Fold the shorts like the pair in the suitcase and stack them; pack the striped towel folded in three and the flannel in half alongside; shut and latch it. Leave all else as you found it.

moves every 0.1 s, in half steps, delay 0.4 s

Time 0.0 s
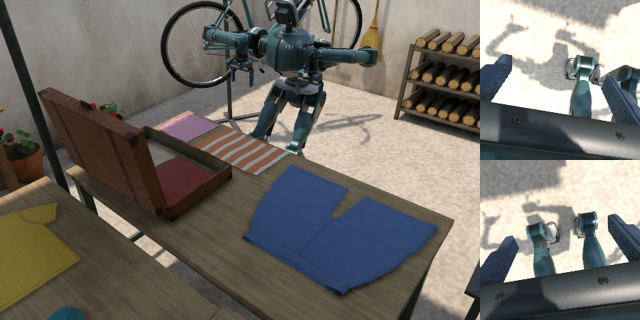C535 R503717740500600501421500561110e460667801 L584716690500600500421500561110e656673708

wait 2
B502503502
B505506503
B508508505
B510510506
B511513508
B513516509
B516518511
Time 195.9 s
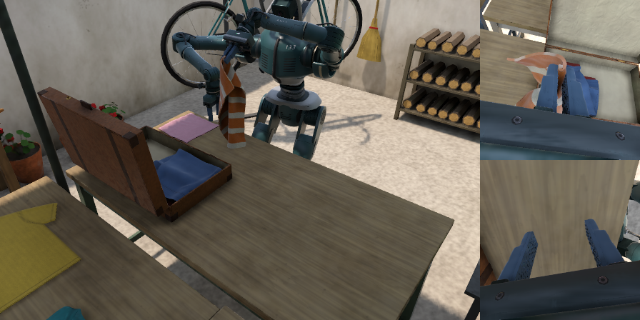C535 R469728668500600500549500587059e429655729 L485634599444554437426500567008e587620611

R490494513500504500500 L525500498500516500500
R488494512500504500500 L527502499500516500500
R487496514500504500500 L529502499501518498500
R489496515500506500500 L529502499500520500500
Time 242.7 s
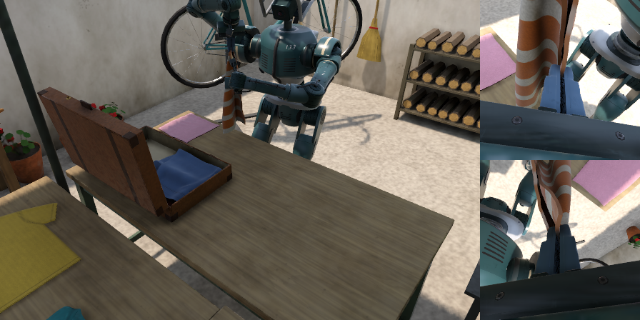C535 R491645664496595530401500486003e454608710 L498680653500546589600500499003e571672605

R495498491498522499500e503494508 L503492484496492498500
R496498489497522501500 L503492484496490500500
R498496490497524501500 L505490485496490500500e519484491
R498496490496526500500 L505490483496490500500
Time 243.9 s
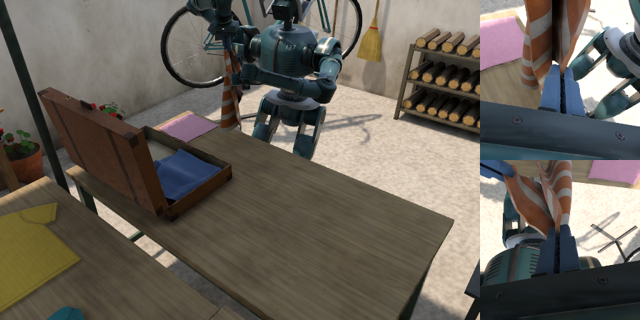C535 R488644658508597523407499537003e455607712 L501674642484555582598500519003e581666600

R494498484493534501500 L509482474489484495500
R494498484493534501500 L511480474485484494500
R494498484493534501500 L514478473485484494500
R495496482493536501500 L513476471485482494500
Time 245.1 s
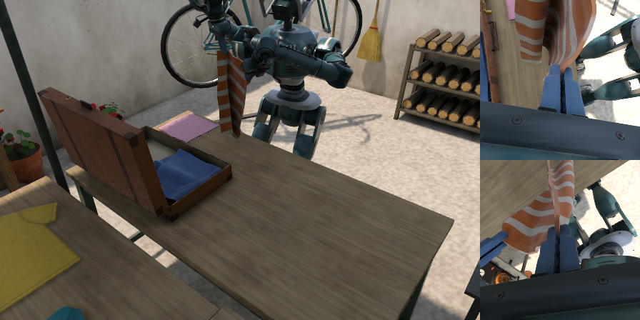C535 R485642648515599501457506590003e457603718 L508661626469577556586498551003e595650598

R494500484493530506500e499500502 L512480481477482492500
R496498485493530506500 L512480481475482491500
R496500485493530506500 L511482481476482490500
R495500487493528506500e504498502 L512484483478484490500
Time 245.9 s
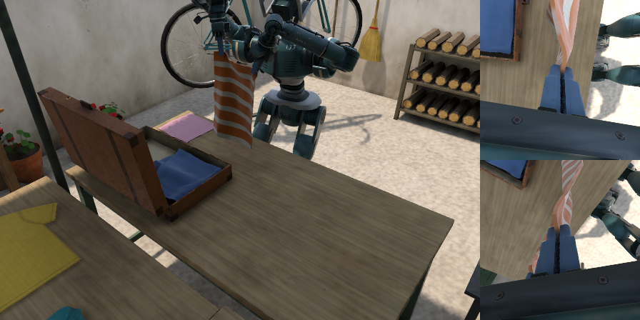C535 R482642641506599485503514599003e459601720 L514652617469592523571506571003e600635602

R496500489493522506500e505496498 L510484487481486494500
R496500489494522504500e498502495 L509486489483488495500
R496500489494522504500e501500494 L507486488484488493500
R498500490494520504500e511494496 L507486490484488493500
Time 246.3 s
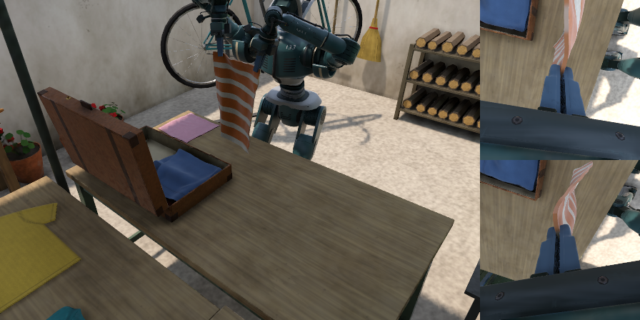C535 R481642638500598480521519596003e459601720 L516649613473596505563513577003e600629604

R497500492496520505500 L508486491484488493500
R497500492496520505500 L508486491483488495500
R497500492496518505500e505498493 L507488490485488495500
R497500492497518503500e496506489 L506490492485488494500
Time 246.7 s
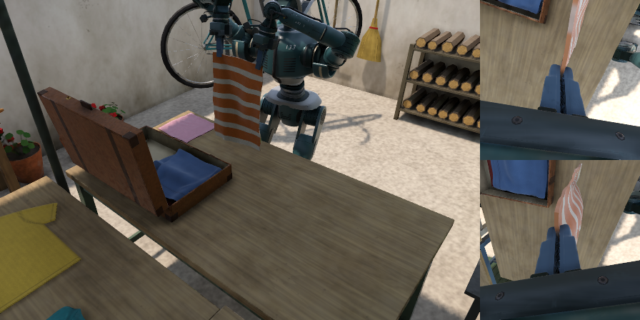C535 R480642636493597477535524590003e460600719 L518646611478597491556521580003e599624607

R497500497497512501500 L504494495
R498500499 L503496497
hold
hold
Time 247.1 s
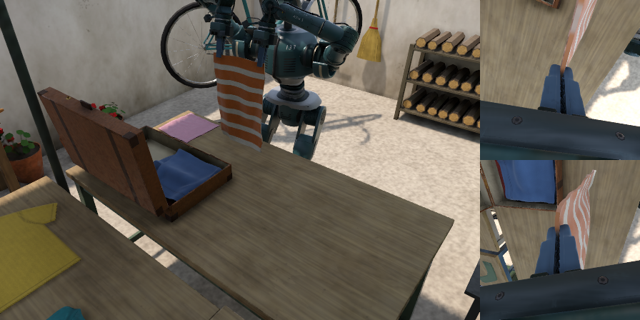C535 R480642634486596475547528584003e462599718 L520643609483596478551528582003e598620609

hold
hold
hold
hold
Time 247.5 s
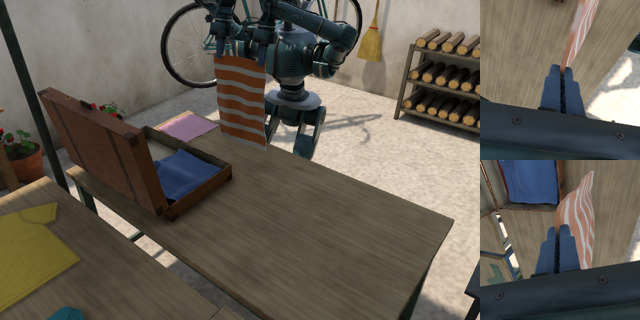C535 R480642633485596475550529582003e462600717 L520642609485596475549529582003e597618610

hold
hold
hold
hold
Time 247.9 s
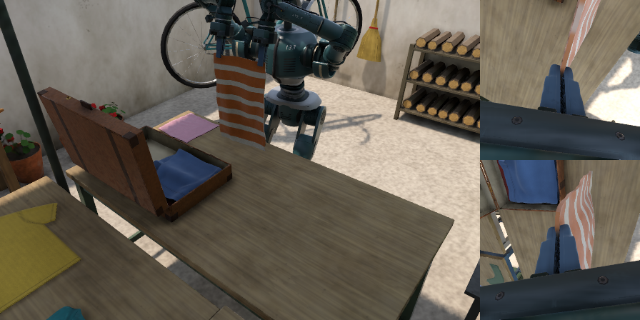C535 R480642633485596475550529582003e462600717 L520642609485596475549529582003e597618610

hold
hold
hold
hold
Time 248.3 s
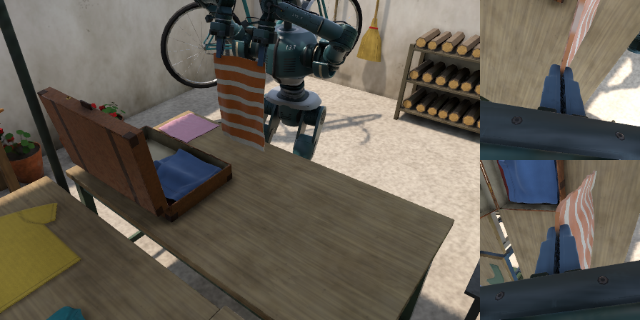C535 R480642633485596475550529582003e462600717 L520642609485596475549529582003e597618610

hold
hold
hold
hold
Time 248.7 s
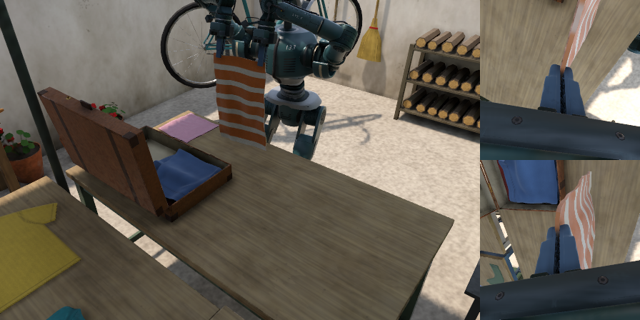C535 R480642633485596475550529582003e462600717 L520642609485596475549529582003e597618610

hold
hold
hold
hold
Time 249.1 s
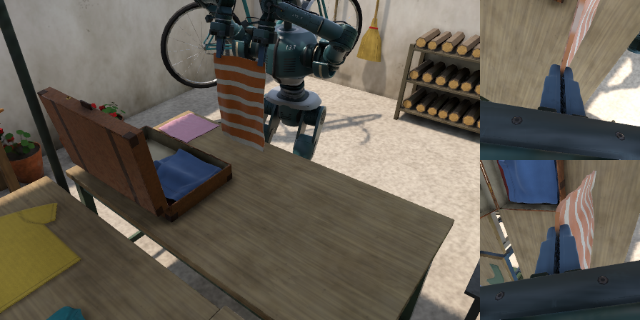C535 R480642633485596475550529582003e462600717 L520642609485596475549529582003e597618610

hold
hold
hold
hold
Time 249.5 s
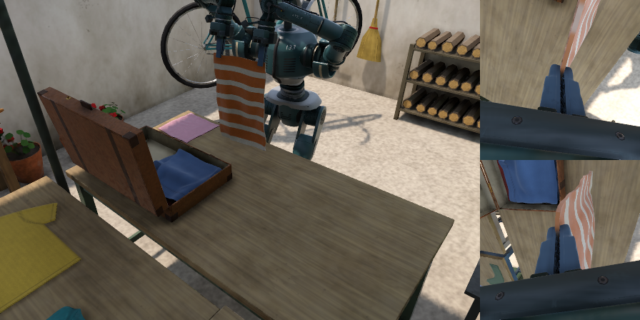C535 R480642633485596475550529582003e462600717 L520642609485596475549529582003e597618610

hold
hold
hold
hold
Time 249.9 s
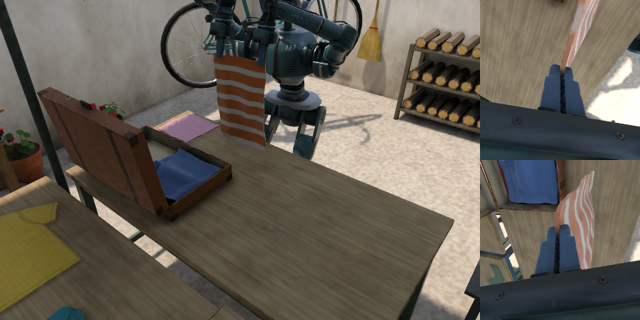C535 R480642633485596475550529582003e462600717 L520642609485596475549529582003e597618610

B500499499
B501496498
B503491495
B505485492
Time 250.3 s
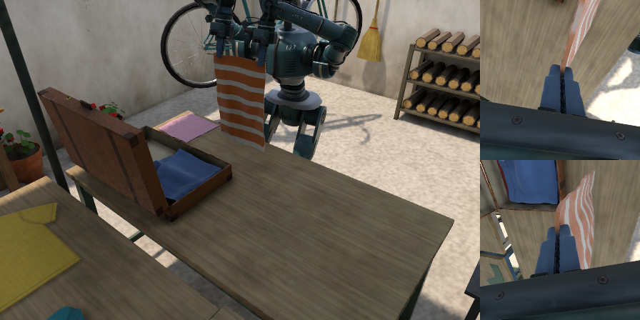C535 R480642633485596475550529582003e462600717 L520642609485596475549529582003e597618610

B506480490
B507476488
B508472485
B510469483
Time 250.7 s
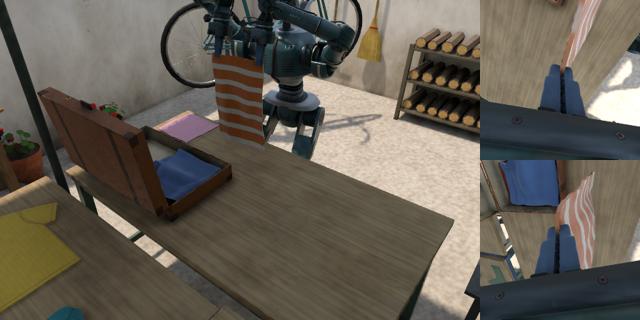C535 R477642635485596475550529581003e460600718 L517642610484596475550529582003e595618611

B510467482
B511465481
B511463480
B511462479
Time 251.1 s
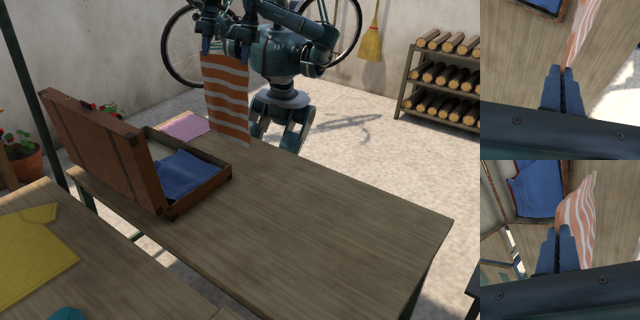C535 R463642641484596475554529579003e450600725 L501642614484596476553529580003e581618612

B511463480
B511464481
B510466482
B509468483
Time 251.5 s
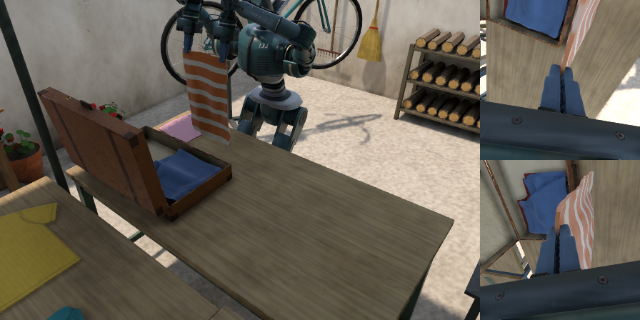C535 R446642650483596476557529576003e436600735 L483642621482596477557529577003e560618615

B508471484
B508475486
B507479489
B505484491
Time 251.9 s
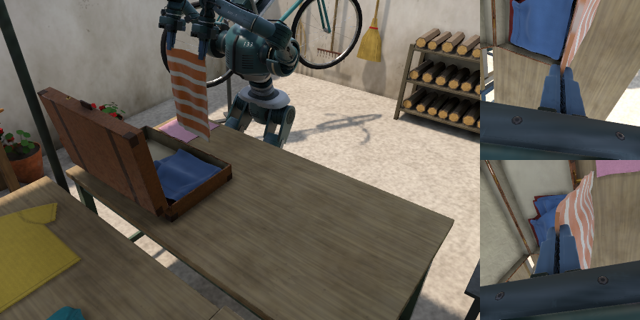C535 R424642663482596477562529573003e422600747 L459642632481596478562529573003e538618620

B503488493
B502494496
hold
hold
